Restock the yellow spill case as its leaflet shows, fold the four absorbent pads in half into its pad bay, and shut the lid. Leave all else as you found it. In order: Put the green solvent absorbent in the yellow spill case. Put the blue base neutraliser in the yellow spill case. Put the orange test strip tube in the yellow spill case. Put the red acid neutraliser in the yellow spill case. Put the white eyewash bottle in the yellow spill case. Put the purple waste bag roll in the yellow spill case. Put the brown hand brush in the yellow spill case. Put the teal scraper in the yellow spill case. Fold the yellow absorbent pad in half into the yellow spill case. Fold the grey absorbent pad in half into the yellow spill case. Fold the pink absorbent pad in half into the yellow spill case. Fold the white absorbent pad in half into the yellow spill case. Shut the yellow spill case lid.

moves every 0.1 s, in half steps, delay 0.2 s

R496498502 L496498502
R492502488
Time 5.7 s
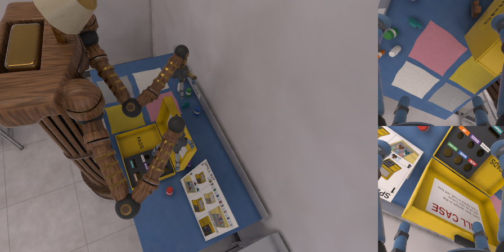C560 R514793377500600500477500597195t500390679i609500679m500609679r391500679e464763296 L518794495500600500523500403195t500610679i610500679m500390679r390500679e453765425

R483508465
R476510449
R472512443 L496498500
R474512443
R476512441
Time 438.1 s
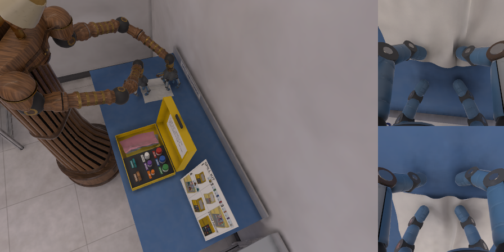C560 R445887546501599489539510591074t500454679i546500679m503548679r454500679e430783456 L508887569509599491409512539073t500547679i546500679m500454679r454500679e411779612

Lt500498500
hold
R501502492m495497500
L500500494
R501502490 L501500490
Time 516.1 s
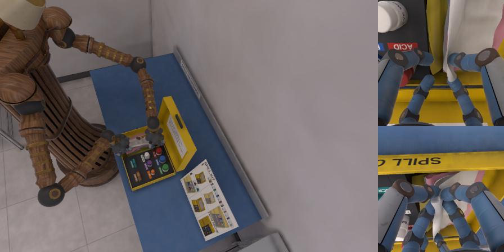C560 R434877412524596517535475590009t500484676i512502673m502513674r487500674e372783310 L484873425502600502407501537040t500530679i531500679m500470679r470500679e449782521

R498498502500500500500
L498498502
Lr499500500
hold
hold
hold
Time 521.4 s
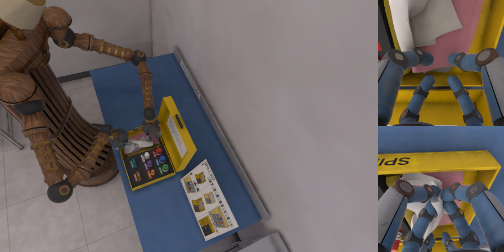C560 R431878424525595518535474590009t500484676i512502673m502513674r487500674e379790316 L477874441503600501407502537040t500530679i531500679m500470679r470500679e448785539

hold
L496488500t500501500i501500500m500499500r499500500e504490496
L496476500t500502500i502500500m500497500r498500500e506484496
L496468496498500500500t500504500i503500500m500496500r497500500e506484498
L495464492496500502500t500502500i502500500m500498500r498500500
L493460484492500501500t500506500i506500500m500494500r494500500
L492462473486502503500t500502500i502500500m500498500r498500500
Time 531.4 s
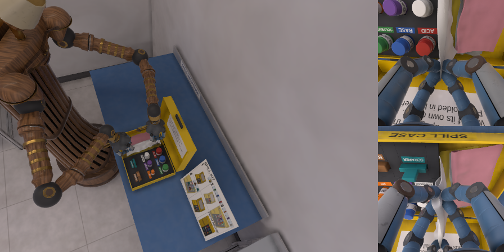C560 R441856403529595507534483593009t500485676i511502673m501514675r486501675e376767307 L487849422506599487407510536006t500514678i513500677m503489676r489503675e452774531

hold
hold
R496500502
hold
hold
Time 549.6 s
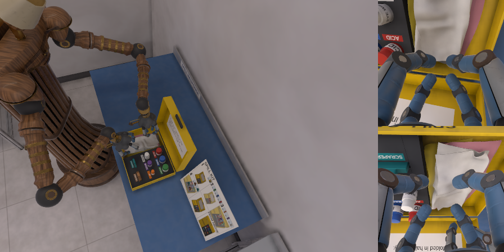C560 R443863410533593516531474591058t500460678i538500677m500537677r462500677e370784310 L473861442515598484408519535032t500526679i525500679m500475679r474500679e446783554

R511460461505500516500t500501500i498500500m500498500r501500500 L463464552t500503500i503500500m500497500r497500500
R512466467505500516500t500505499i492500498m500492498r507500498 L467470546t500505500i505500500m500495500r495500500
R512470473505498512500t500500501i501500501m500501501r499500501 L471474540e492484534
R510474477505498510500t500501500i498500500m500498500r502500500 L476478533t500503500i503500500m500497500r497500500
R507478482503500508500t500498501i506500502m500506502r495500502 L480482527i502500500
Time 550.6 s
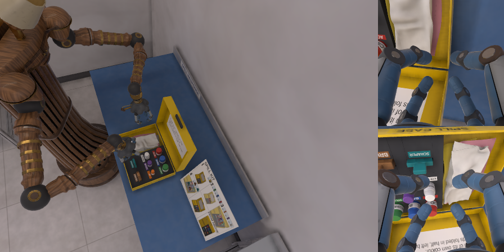C560 R447849395516596522536473589060t500460679i539500679m500539679r461500679e367764303 L461849459514598486408518535050t500535679i534500679m500466679r466500679e442777573

hold
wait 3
R501494488 L502478498498500500500i501500500m500499500r499500500
R506490472 L508456497494500500500t500502500i502500500m500498500r497500500
R511484457 L510438495492500499500e506474504
R513482447 L510428495492500499500t500503500i503500500m500497500r497500500e505470508
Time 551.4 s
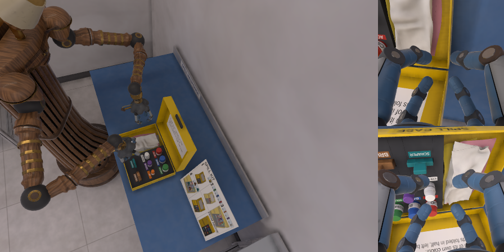C560 R447849394516596522536473589060t500460679i540500679m500540679r461500679e366764303 L461847459513598486408518535050t500535679i535500679m500465679r466500679e442776572

R516480439 L512418493490500497500e503472510
R518478433 L514414493488500497500t500503500i503500500m500497500r497500500e503468508
R521480429 L521412491488502499500
R523482429 L525414490486502499500
R521484429e484484495 L533418486486502499500
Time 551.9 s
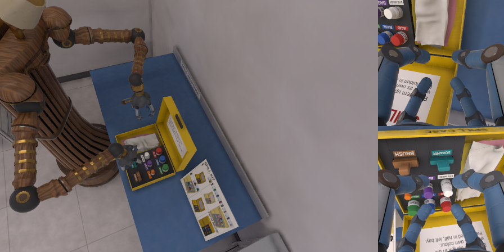C560 R452844379517596522536473589060t500460679i540500679m500540679r461500679e359758300 L465827456515596478408522533057t500539679i538500679m500462679r462500679e443768575

R519484427e484484495 L541422485486502499500
R517484427e490486497 L545424483484502499500
R517486429 L547426483484502501500
R517486429 L549430483484504501500e507486490
R517488429 L553434481484502499500e509484485
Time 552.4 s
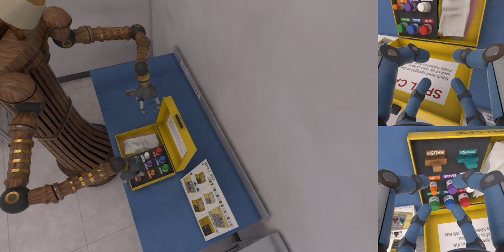C560 R458840359516596523536473589060t500460679i540500679m500540679r461500679e353754299 L475805451515593465409527532060t500540679i539500679m500460679r460500679e444762576

R517490429 L562440478484500499500e512490477
R517490429 L570450476484500501500e512498473
R517488427 L578462479484500503500e512502469
R517486429 L581474481486498503500
R514488433 L581488483488496503500
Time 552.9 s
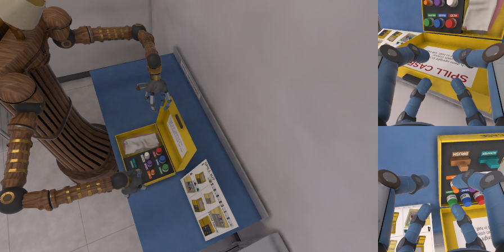C560 R463837338516596523536473589060t500460679i540500679m500540679r461500679e350753298 L492788444513587452409530530060t500540679i539500679m500460679r460500679e447758571

R514490437 L579494483488496503500
R512490443e518496503 L571500485490496503500e513504459
R511492453e518496503 L563500486492496501500
R508492462e516502503 L551500491492496501500
R504494470e514504503 L538500494
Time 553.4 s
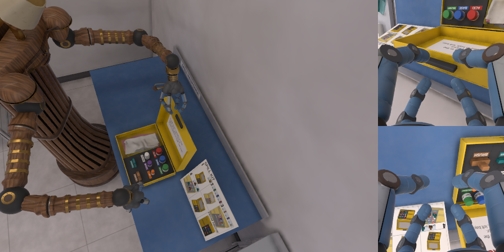C560 R467835320516596523536473589060t500460679i540500679m500540679r461500679e352753298 L514784439509582443407528525060t500540679i539500679m500460679r460500679e450759561

R501494484e516498501 L520500497
R500496496e512498503 L504496500498498498500
hold
R498494502
hold
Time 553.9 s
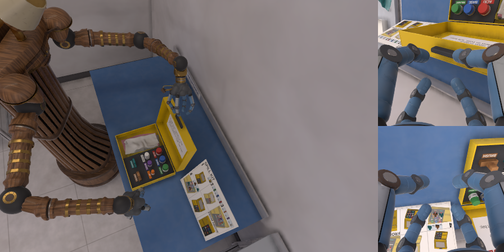C560 R469834312516596522536473589060t500460679i540500679m500540679r461500679e353753298 L523785436509580440406527523060t500540679i539500679m500460679r460500679e452759555

hold
hold
R500496502
hold
hold
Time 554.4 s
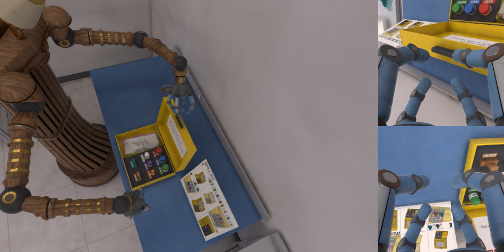C560 R469834312516596522536473589060t500460679i540500679m500540679r461500679e353752299 L523784436509579440406528522060t500540679i539500679m500460679r460500679e452759556

hold
L496506498t500499500i499500500m500501500r501500500
L497514490t500496499i494500498m500506498r506500498
L499526484t500496500i496500500m500504500r504500500
L499532480t500498499i497500499m500503499r503500499
L499534480t500500501i501500501m500499501r499500501
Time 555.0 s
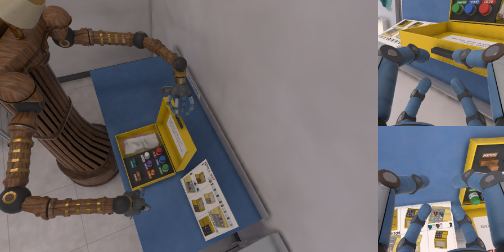C560 R469834312516596522536473589060t500460679i540500679m500540679r461500679e353752299 L523786435509579440407528522057t500539678i538500678m500462678r461500678e452760555

L499530482t500497501i497500501m500503501r503500501
L499524488t500497501
L496520494t500494500i494500500m500506500r506500500
L496514498t500495500i495500500m500505500r505500500
L496508502t500495500i495500500m500505500r505500500e500500496
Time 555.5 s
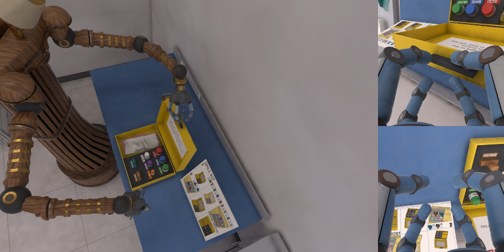C560 R469834312516596522536473589060t500460679i540500679m500540679r461500679e353752299 L523795430509580440406528522049t500534679i534500679m500466679r465500679e452764550

L496502504t500495500i495500500m500505500r505500500
Lt500497499i496500498m500504498r504500498
Lt500494497i491500496m500509496r508500496
Lt500492497i488500495m500512495r512500495
L496498502t500501501i501500501m500499501r498500501
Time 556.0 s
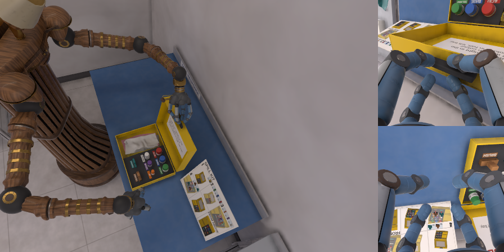C560 R469834312516596522536473589060t500460679i540500679m500540679r461500679e353752299 L523797429510579440407528522034t500527679i527500679m500473679r473500679e452765551

L490496499500500498500t500499500i501500501m500499501r499500501
L482494497502500494500t500503502i507500504m500493504r494500504
L473492490503500490500t500502501i504500502m500496502r497500502
L463488486503500486500
L451490483505500484500
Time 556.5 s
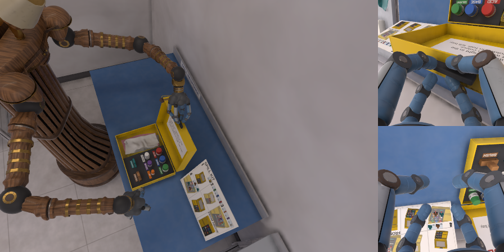C560 R469834312516596522536473589060t500460679i540500679m500540679r461500679e353752299 L522797428511580441407529522028t500524678i523500677m500477677r476499677e452765552

L439490478505500482500r500502500e499490510
L432490474505500478500
L428490471508500476500
L422494471508500476500r501502500
L420500471508500474500r502502500e505490488
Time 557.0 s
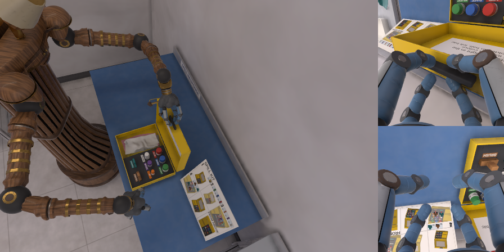C560 R469834312516596522536473589060t500460679i540500679m500540679r461500679e353752299 L509795423525579444413543524033t500526679i526500679m500474679r473499679e451763556

L420506471508502474500e507486482
L420510471508502474500
L422514471508500474500r502501499
L424518469508500474500
L424524469508502474500r501500499e508500444
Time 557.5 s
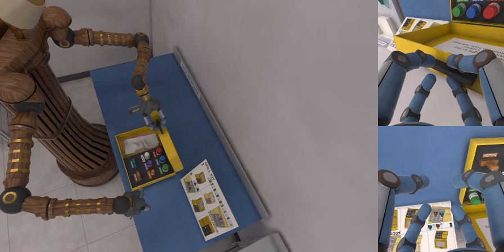C560 R469834312516596522536473589060t500460679i540500679m500540679r461500679e353753299 L489795414543575450426561528033t500526679i526500679m500474679r473501680e452760553

L424528469508502474500e508498440
L426530469510502473500r499499500
L428534471510502473500
L430536473508500474500e501512422
L431540476508500474500e497512416
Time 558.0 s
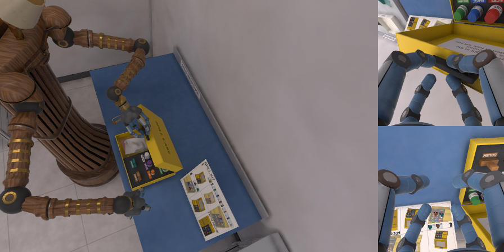C560 R469834312516596522536473589060t500460679i540500679m500540679r461500679e353752299 L469802405560566455444575534033t500527679i526500679m500474679r475501679e454761538

L433544480510502475500e493514415
L433550482510502475500e489520415
L437554480510502473500t500499500e486522413
L443558480510502473500e480528412
L447560481510502475500e475530416
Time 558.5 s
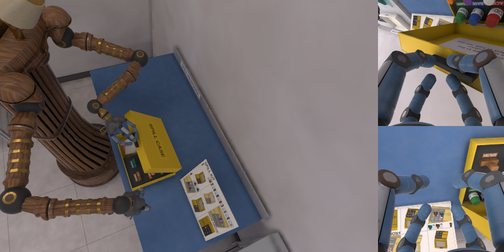C560 R469834312516596522536473589060t500460679i540500679m500540679r461500679e353752299 L451814399574552458464584541034t500527679i526500679m500474679r474500679e453765516

L449560481510502477500t500499499e471532420
L451562483509504479500t500499499e469532426
L453564485511506481500e466532432
L459566487511504481500t500498499e466534438
L465564490511504481500e464534444
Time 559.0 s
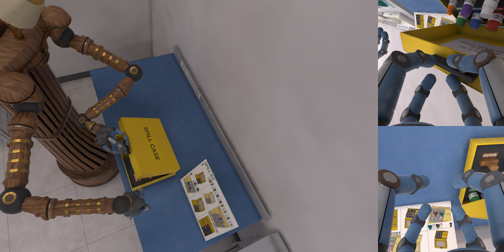C560 R469834312516596522536473589060t500460679i540500679m500540679r461500679e354752299 L438830393584537460486586550034t500527679i526500679m500474679r474500679e446773494

L466564492511504483500e465532450
L468560492511504485500e465532454
L472560494509504487500t500498499e465534460
L476556492509504487500
L480552495509504487500t500497499
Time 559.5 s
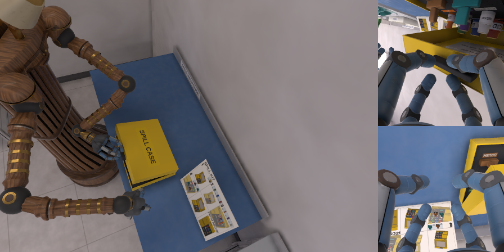C560 R469834312516596522536473589060t500460679i540500679m500540679r461500679e354752299 L429848389588527460502581559033t500527679i526500679m500474679r474500679e436782479

L484550497509502487500
L488546499509502489500e469524476
L490540499507502490500e475518480
L492534499507502492500t500497499
L494532502506502494500e484530501
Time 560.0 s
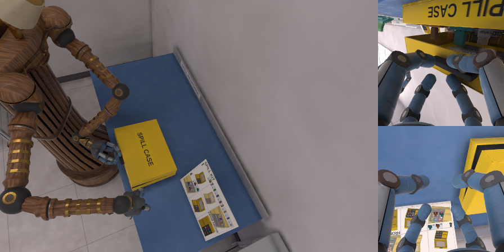C560 R469834312516596522536473589060t500460679i540500679m500540679r461500679e354752299 L424862387589518459514575565033t500527679i526500679m500474679r474500679e427791471

L496524502504502494500e487532511
L496518502e489528511
L496514502502500496500e489524509
L496512502502500496500e491522509
L498506500
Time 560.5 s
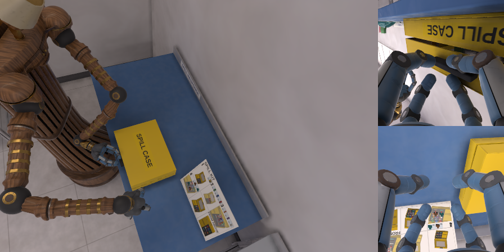C560 R469834312516596522536473589060t500460679i540500679m500540679r461500679e354752299 L423871387590515459519571568033t500526679i526500679m500474679r474500679e423798471

hold
L498498502
hold
Lt500501499i503500500m500497500r498500500
L490494503t500503499i504500500r497500500e498506504
L480492505t500502499i502500500r498500500e495514510
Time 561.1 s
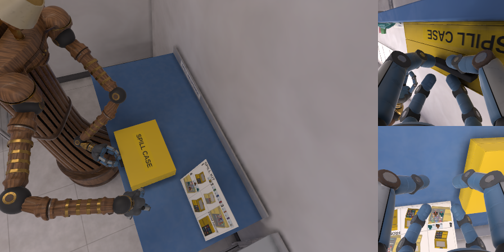C560 R469834312516596522536473589060t500460679i540500679m500540679r461500679e354752299 L423873387590514459520570568032t500526679i526500679m500474679r474500679e421801472

L465492510t500506499i506500500m500494500r494500500e491526515
L455490515500502500500t500503499i503500500m500497500r497500500e487536521
L447488519t500508500i508500500m500492500r492500500e482546529
L447484521500500500500t500504501i504500500m500496500r496500500e478552535
L465464516496498506500t500506501i507500500m500493500r493500500e491544546
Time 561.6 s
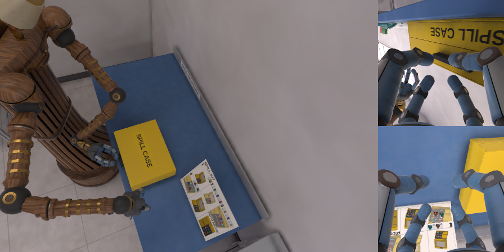C560 R469834312516596522536473589060t500460679i540500679m500540679r461500679e354752299 L417871388590514459520570568044t500532678i532500679m500468679r469500679e420807476

L489438509489498511500t500503501i504500500m500496500r496500500e504532558
L507420510487498515500t500506500i507500500m500493500r493500500e509532575
L517414515487496517500t500502500i503500500m500497500r497500500e502540586
L527410522485496517500t500506500i507500500m500494500r493500500e492548590
L532408526485496517500t500503500i503500500m500497500r497500500e480552591
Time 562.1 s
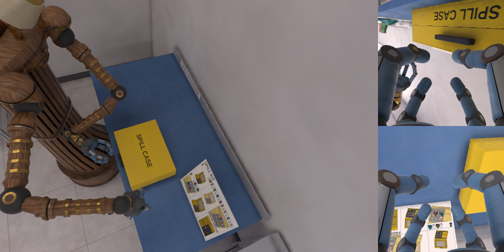C560 R469834312517596522536473589060t500460679i540500679m500540679r461500679e354752299 L410859391589521459513575565059t500540679i539500679m500461679r461500679e419817491

L538410531485496517500t500507500i507500500m500493500r493500500e466554588
L546410533485496517500t500502500i502500500m500497500r497500500e457552575
L554414536487496517500t500507500i507500500m500493500r493500500e476528555
L558418536487494517500t500502500i503500500m500497500r497500500e502504536
L554424532487494515500t500507500i507500500m500493500r493500500e513492523
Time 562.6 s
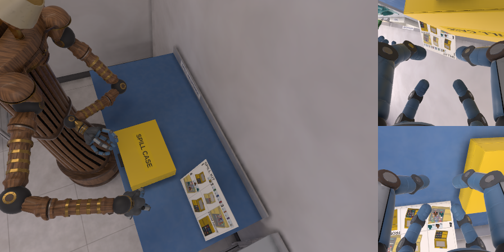C560 R469834312517596522536473589060t500460679i540500679m500540679r461500679e354752299 L420835398585533460495583556074t500547679i547500679m500453679r453500679e412831514

L544436529489496513500i505500500e511492515
L535448524491496513500e509494509
L529458520493498512500
L519470513497498508500
L509482509498498504500
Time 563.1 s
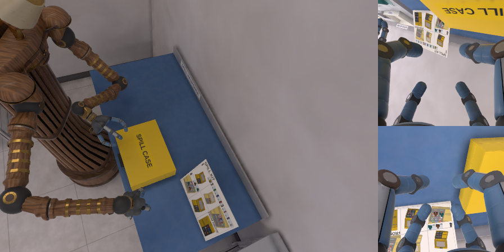C560 R469834312516596522536473589060t500460679i540500679m500540679r461500679e354752299 L433817406581542459479586547088t500554679i554500679m500446679r446500679e414831521

L502492504
hold
hold
hold
hold
